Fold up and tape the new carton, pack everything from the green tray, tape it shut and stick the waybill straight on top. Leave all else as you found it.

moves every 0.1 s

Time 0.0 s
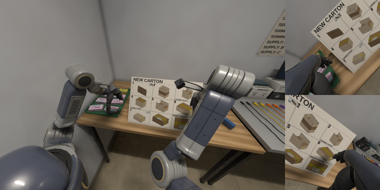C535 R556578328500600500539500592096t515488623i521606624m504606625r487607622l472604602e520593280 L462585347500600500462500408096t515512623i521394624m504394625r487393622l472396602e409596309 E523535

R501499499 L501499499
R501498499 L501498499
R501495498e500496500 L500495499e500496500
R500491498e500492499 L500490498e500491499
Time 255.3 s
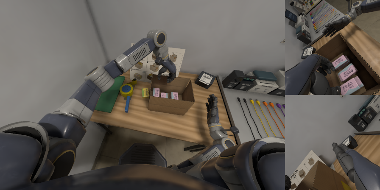C557 R586626321435500576576500565029t555604575i526643596m505653602r482645597l460623585e530629230 L532608350482598500403482514042t515482625i521425626m504425625r488425622l472422609e454576319 E503556

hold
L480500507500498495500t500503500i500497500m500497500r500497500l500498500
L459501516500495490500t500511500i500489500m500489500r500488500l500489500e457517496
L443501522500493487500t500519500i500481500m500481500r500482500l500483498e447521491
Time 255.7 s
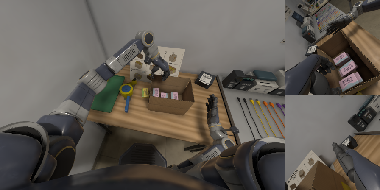C557 R586626321435499576576500565029t555604575i526643596m505653602r482645597l460623585e530629230 L520609355492600499401492509055t515488625i522418626m504418625r487417622l472414610e444580318 E503556

L438501524500492486500t500520500i500481500m500480500r500482500l500484496e449523485
L440503524500492486500r500487500l500491496e457523482
L448506521501493488500e467520482
L466516513501496492500e480518485
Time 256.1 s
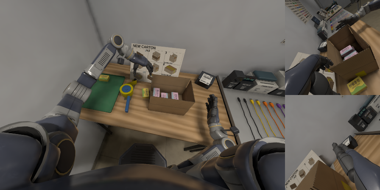C557 R586626321435500576576500565029t555604575i526643596m505653602r482645597l460623585e530629230 L497611365512599501401512498088t515505625i522402626m504402625r487401622l473404607e425590310 E503556

L483528506500498496500
L496543502
L503553500
L504556499
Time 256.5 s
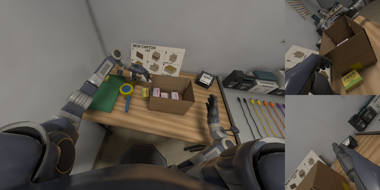C557 R586626321435500576576500565029t555604575i526643596m505653602r482645597l460623585e530629230 L496631366514599500401514497088t515505625i522402626m504402625r487401622l473405607e424599304 E503556

L503552499e507516490
L502541499e505511493
L501529499e505508495
L501514499e503504497
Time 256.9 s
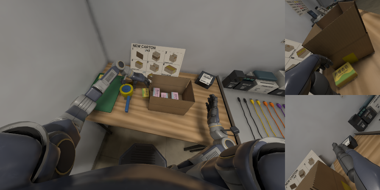C557 R586626321435500576576500565029t555604575i526643596m505653602r482645597l460623585e530629230 L496647366514599500401514497088t515505625i522402626m504402625r487401622l473405607e427605301 E503556

L500503499
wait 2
L500499499
hold
L501499499
hold
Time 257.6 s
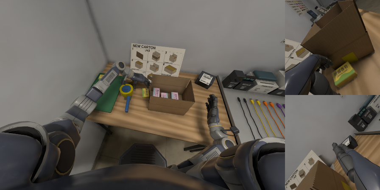C557 R586626321435500576576500565029t555604575i526643596m505653602r482645597l460623585e530629230 L497648366513599500401513497088t515505625i522402626m504402625r487401622l473405607e427605301 E503556

hold
hold
L502508498500498500500
L504517496500497500500
L506520496
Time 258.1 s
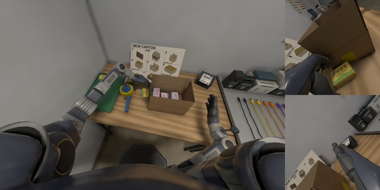C557 R586626321435500576576500565029t555604575i526643596m505653602r482645597l460623585e530629230 L497651365513599501401513494088t515505625i522402626m504402625r487401622l473405607e428607300 E503556

L506518497
L506514498
L505511498
L503509498
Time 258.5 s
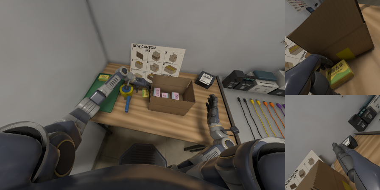C557 R586626321435500576576500565029t555604575i526643596m505653602r482645597l460623585e530629230 L500658365513599501401513494088t515505625i522402626m504402626r487401622l473405607e431609299 E503556

L501508498
L501505498
L500503499
L500502499
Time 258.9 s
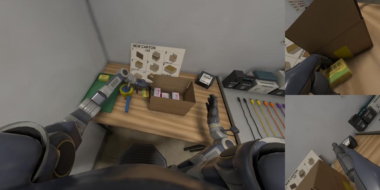C557 R586626321435500576576500565029t555604575i526643596m505653602r482645597l460623585e530629230 L500661365514599501401514494088t515505625i522402626m504402626r487401622l473405607e432609299 E503556

Lm501499500
Li499500500
Li499500499m501499499
Lt500497500i499499500m500503500r500503500l500505502
L499500499500500501500t500489500i500499500m500512500r500511500l500513502
L498501500500500503500t500489500m500512500r500511500l500513502
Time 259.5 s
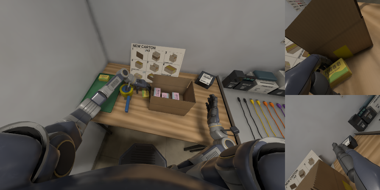C557 R586626321435500576576500565029t555604575i526643596m505653602r482645597l460623585e530629230 L500661365513599501401513494083t515501625i521400626m504405625r487405622l473411609e432609299 E503556

L497501500500500504500t500490500m500498500r500511500l499512500
L496500500500500503500t500491500r500511500l499504500
L497499500501500502500t500490500r500512500l500504500
L498499500t500491500r500498500
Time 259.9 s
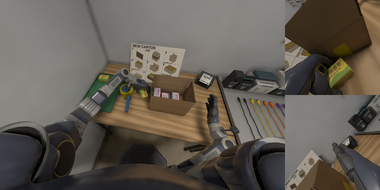C557 R586626321435500576576500565029t555604575i526643596m505653602r482645597l460623585e530629230 L499662365508600501401508494071t515488625i521400626m504404625r487420622l472422609e431608299 E503556

L499500499500500501500t500502500m500501500r500488500l500497500
Lt501492499i500507501m500505500r500488500l500484498
Lt502476495i500517502m500511500l500485499
L500499499t504460487i499525501m500514499r500505500
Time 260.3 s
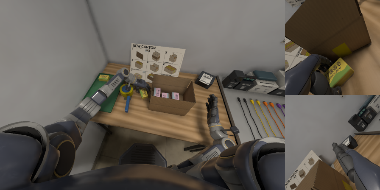C557 R586626321435500576576500565029t555604575i526643596m505653602r482645597l460623585e530629230 L498662365507600501400507494056t516479624i521408627m504408625r487409622l472409608e431608299 E503556

L500496499t499508501i500497499m500504500r500507500l500512501
L499492499t500495500i500501500m500503500r500502499l500504501
L498487499t501479494i500510500m500507499r500500499l500499500
L498483499t504460484i500518500m500510498r500497500
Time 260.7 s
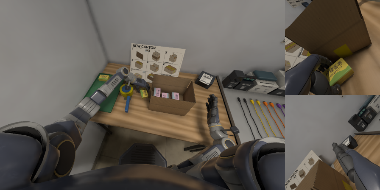C557 R586626321435500576576500565029t555604575i526643596m505653602r482645597l460623585e530629230 L498659365507600501400507494051t516476624i521408626m504411625r487413621l472412609e431608299 E503556

L498477498i499519500m500511498r500499500e493492504
L497473498t504464484i499522499m500515498r500507500l500502500e492491505
L498481499t503466485
Lm501516498
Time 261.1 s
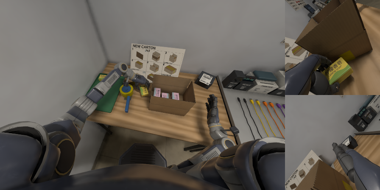C557 R586626321435500576576500565029t555604575i526643596m505653602r482645597l460623585e530629230 L497650365507600501400507494049t516473623i520408626m503411625r487413622l473412609e428606301 E503556

Lt503465485
hold
L499497499
L499488500500502500500
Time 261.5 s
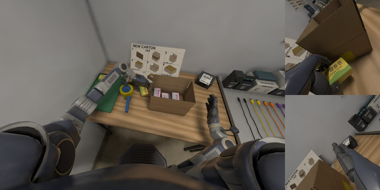C557 R586626321435500576576500565029t555604575i526643596m505653602r482645597l460623585e530629230 L497649365507600501400507494049t517474624i520408626m504411625r487414622l473412609e428605301 E503556

L499476500500503500500
L499463499499505500500
L498452498499507500500
L497445499499508500500e498473518
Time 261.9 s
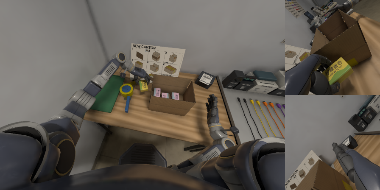C557 R586626321435500576576500565029t555604575i526643596m505653602r482645597l460623585e530629230 L497632365507600499400508503049t517474624i520408626m504411625r487414622l473412609e427599305 E503556

L498442499499509500500t501464484e500468519
L501446498499508500500e504469518
L506454497499507500500
L522469492499506501500
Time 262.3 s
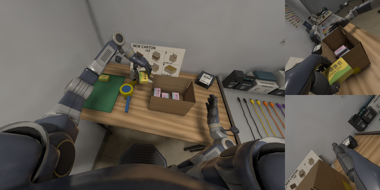C557 R586626321435500576576500565029t555604575i526643596m505653602r482645597l460623585e530629230 L498610364507600497401507515049t516474624i520408626m504411625r487414622l473412609e428587312 E503556

L541482487499504501500
L555491483499503500500
L562494481500504500500e536492507
L564497479500504500500e540490506
